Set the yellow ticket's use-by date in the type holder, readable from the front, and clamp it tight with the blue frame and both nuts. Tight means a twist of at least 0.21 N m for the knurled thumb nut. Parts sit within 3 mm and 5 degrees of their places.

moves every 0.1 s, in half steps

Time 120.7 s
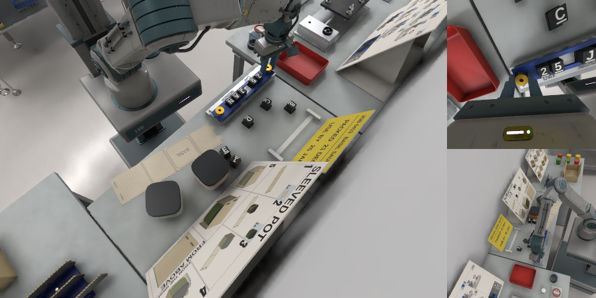C566 R541660394500600501408500460026e478569341

R502500499498618501500
R502500499498618501500e486468543
R502500499500618500500
R502500499500616500500
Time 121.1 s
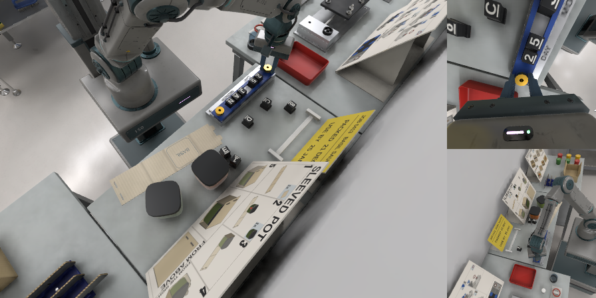C566 R541660394500600500411500545026e475562351

R502500499498616501500
R502500499498618501500
R502500499500618500500e490482538
R502500499499618498500
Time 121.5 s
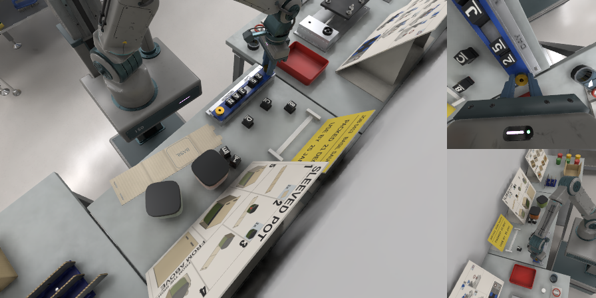C566 R541659393500600500477500597026e472557360

R502500499499618498500
R502500499500618500500
R502500499500616500500
R502500499500616500500
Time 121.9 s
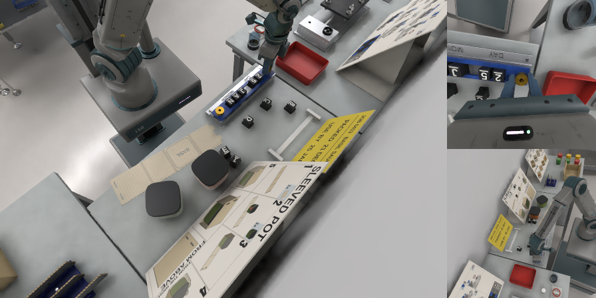C566 R541659393500600500559500581026e471554368

R502500499498618501500e498492527
R502500499498618501500
R502500499500618500500
R502500499500618500500
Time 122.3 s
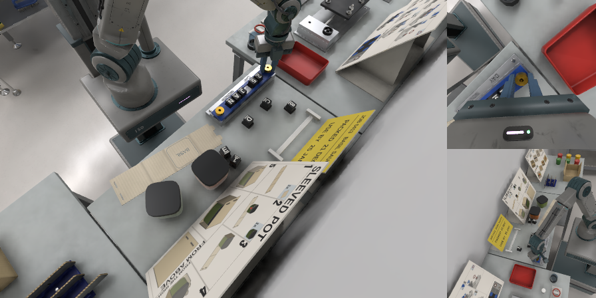C566 R541659393500600500600500506026e470552374

R502500499498616501500
R502500499498616501500
R502500499500610500500
R502500499500570500500
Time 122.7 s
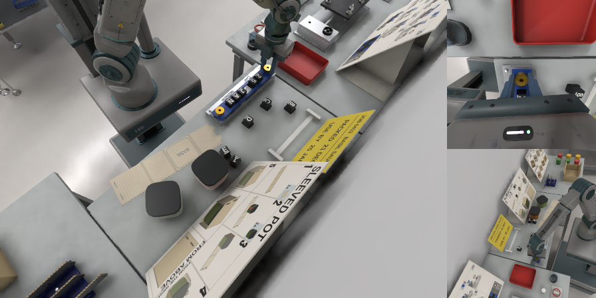C566 R542659393500600500573500432026e469552380

hold
R502500499500504500500
hold
hold
R500500500500500500500
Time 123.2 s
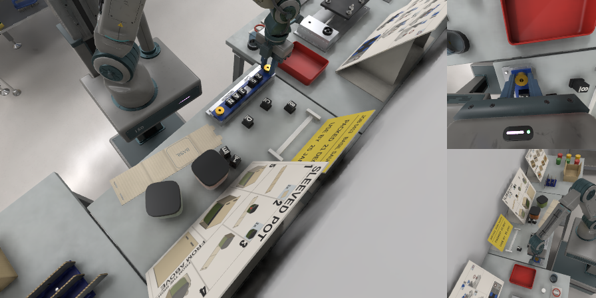C566 R542659393500600500570500428026e469551381

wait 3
R500500500500498500515
R500500500500500500511
R500500500500500500500
hold
hold
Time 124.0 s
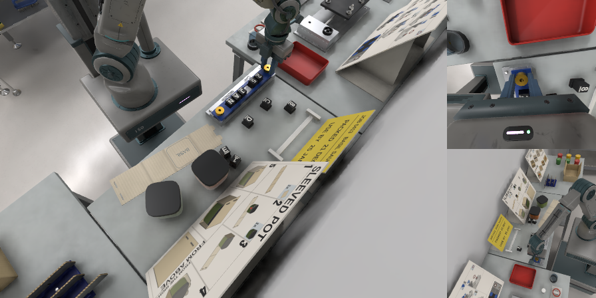C566 R542659393500600500569500428037e469551381

hold
R500500500500496500500
R499500498500466500500
R499500498500430500500
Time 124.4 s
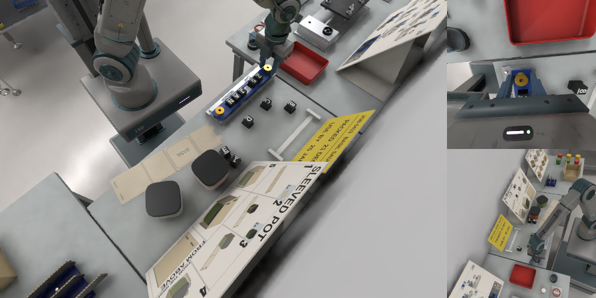C566 R542659393500600500576500435037e469552381

R500500500500404500500
R500500500500392500500
R500500500500386500500
R500500500500384500500
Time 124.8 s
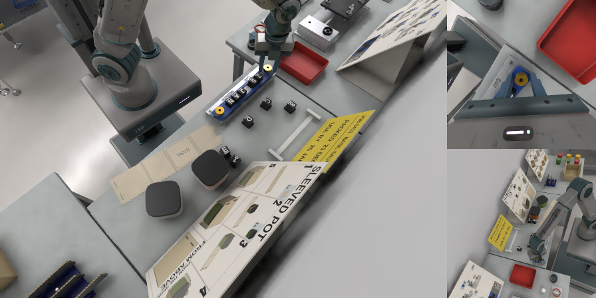C566 R542660393500600500600500507037e470552376

R500500500500384500500
R500500500500384500500e505508465
R499500498500384500500
R499500498500384500500
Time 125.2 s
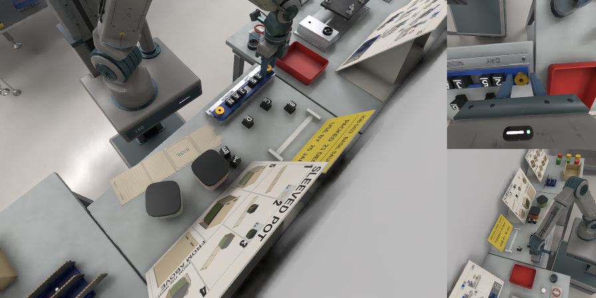C566 R542660393500600500560500580037e470554370

R500500500500384500500
R500500500500384500500
R500500500500384500500
R498500501500384500500e510518459
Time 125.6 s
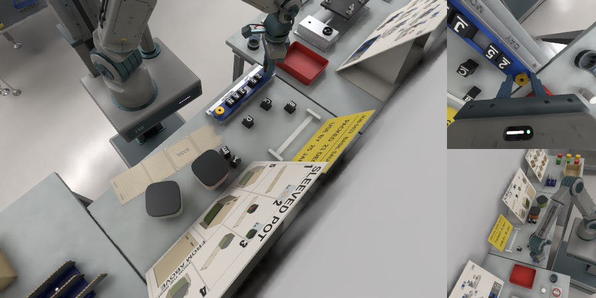C566 R542660393500600500478500598037e472556363

R500500500500384500500
R501500497500384500500
R500500500498384501500
R500500500500384500500
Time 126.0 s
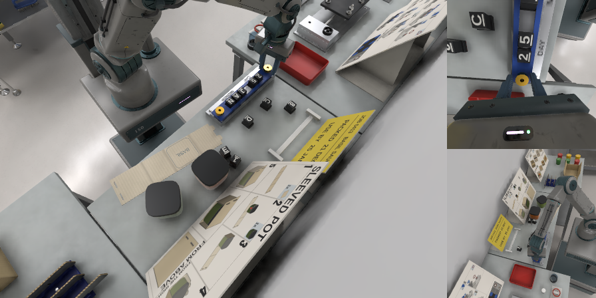C566 R541660393500600500411500546037e474560354

R500500500500384500500e515530451
R500500500500384500500
R500500500500384500500
R500500500500384500500
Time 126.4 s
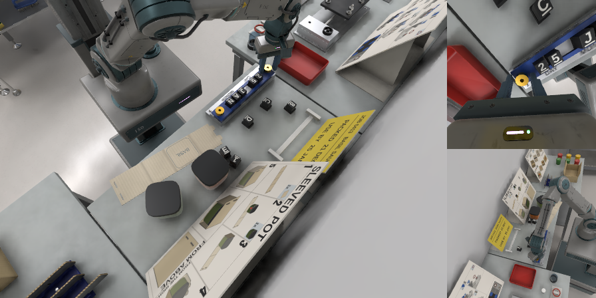C566 R542660394500600500407500463037e477567344

R500500500500384500500
R500500500500384500500e517544458
R500500500500384500500
R500500500500384500500
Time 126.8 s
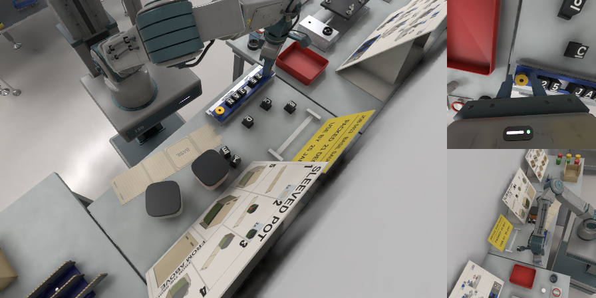C566 R542660394500600500468500405037e480576336

R500500500500384500500e517546466
R498500501500386500500
R499502498500410500500
R500500500500440500478
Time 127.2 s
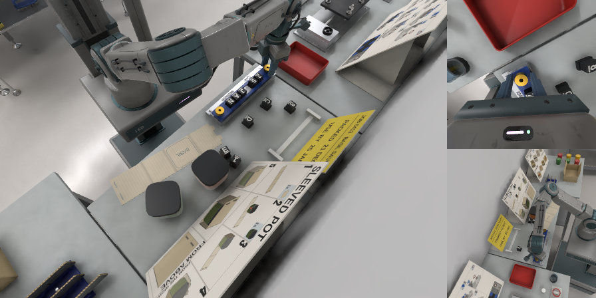C566 R541660394500600500545500411037e484584330

R500500500500468500500
hold
hold
R499500498500504500500
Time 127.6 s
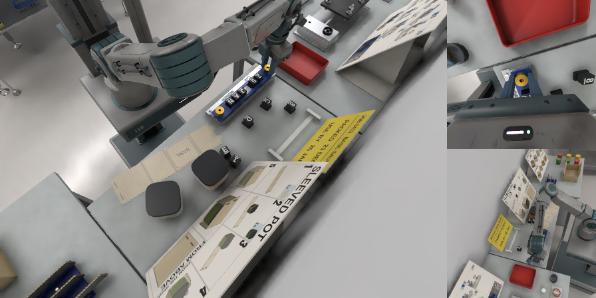C566 R541660394500600500558501418027e484586329

R499500498500540500500e495490508
R499500498500586500500
R499500498500612500500
R499500498500620500500e485454530
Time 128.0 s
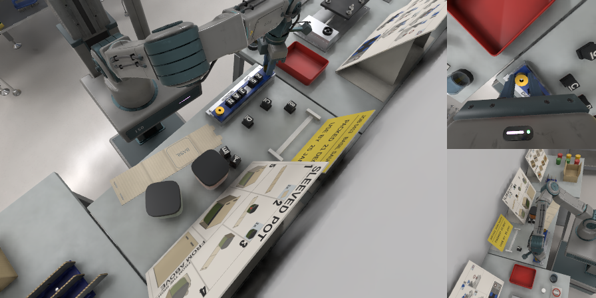C566 R541660394500600500510500400027e482580332

R499500498500620500500
R500500500500618500500
R500500500498620501500
R500500500498620501500e485462541
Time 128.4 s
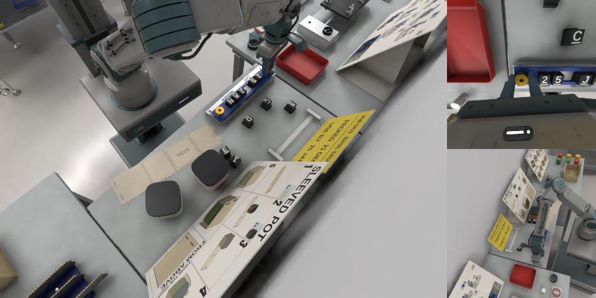C566 R541660394500600500429500429027e478570340

R500500500500618500500
R500500500500616500500
R500500500500618500500
R500500500500618500500
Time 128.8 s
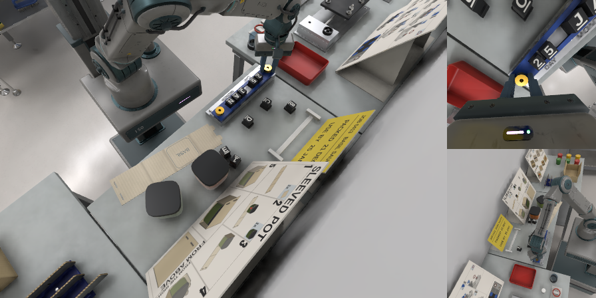C566 R541660393500600500400500509027e475563349

R500502500500618500500
R502502499500616500500e493478539
R502502499500616500500
R503500501500618500500
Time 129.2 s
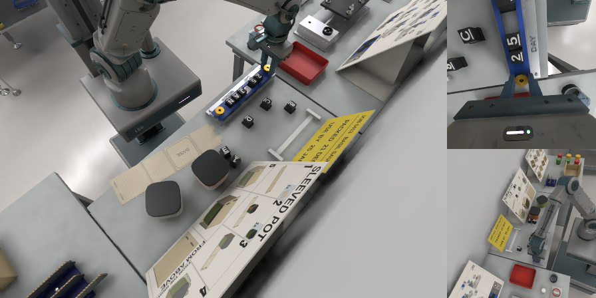C566 R541660393500600500442500582027e473557359

R503500501500618500500
R503500501500618500500
R502500499500618500500
R502502499500618500500e496494528
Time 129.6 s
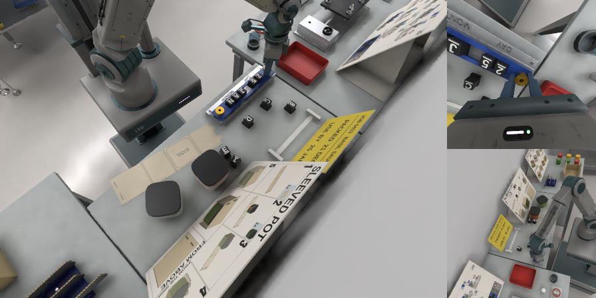C566 R541660393500600500526500596027e471554367

R502502499500616500500
R502502499500616500500
R502502499500618500500
R502502499500618500500
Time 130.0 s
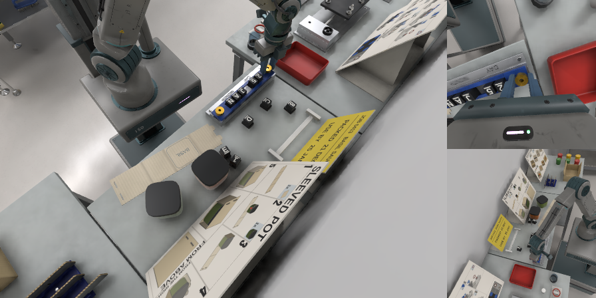C566 R541660393500600500591500542027e470553374

R502502499500618500500
R502502499500618500500
R501502497500616500500
R501502497500614500500
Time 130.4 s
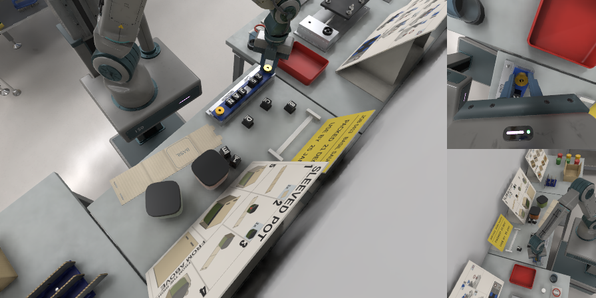C566 R542660393500600500591500458027e469552380

R501502497500578500500
R501502497500532500500
hold
hold
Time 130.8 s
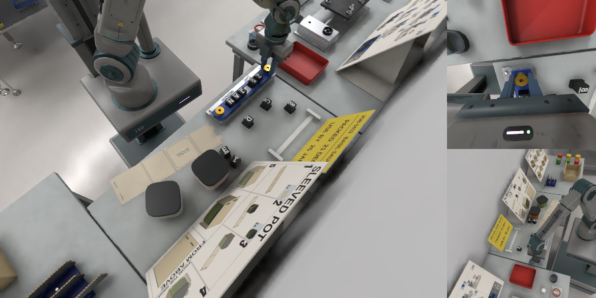C566 R542660393501600500570499429027e469552382

R500500500500500500500
hold
hold
hold
R500500500500498500515
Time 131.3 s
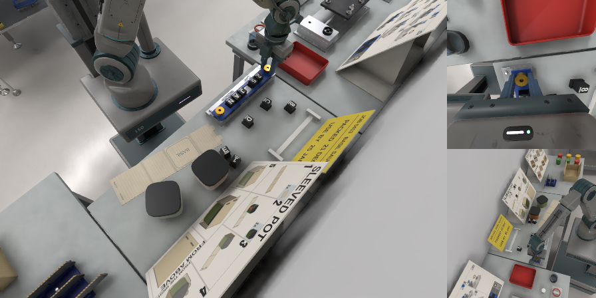C566 R542660393501600500570499428027e469552382

R499500498500498500510
hold
R500500500
R500500500500492500500
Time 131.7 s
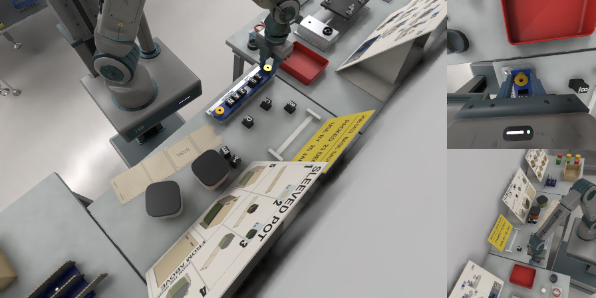C566 R542660393501600500570499429037e469552382

R500500500500458500500
R499500498500420500500
R499502498500396500500
R500502500500386500500
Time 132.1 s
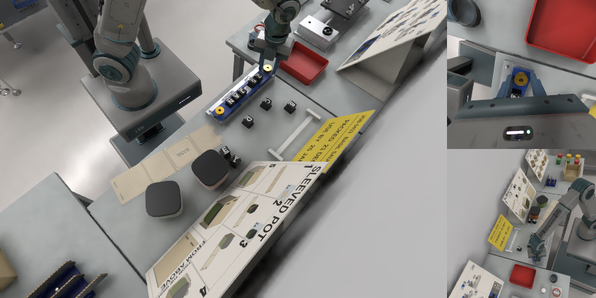C566 R542660393500600500596499472037e469552379

R500500500500384500500
R500498500500382500500
R500498500500382500500
R500500500500382500500e506508466
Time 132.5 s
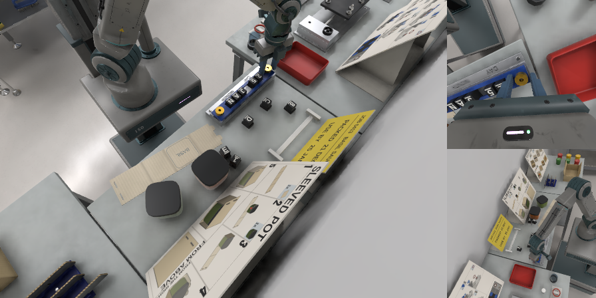C566 R542660393500600500583500555037e470553374

R500500500500382500500
R499500498500382500500
R500500500500382500500
R500500500500382500500
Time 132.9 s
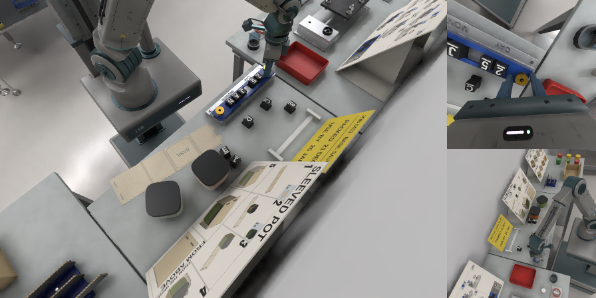C566 R542660393500600500510500599037e471555367

R500500500500382500500e509514460
R500500500500388500500
R500500500500416500500
R500500500500448500500
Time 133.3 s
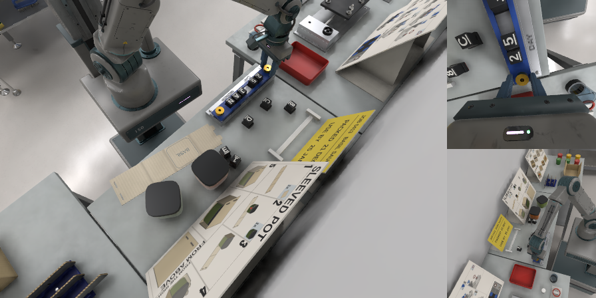C566 R542660393500600500438500578037e473557359

R498500501500476500500
hold
hold
R500500500500500500478
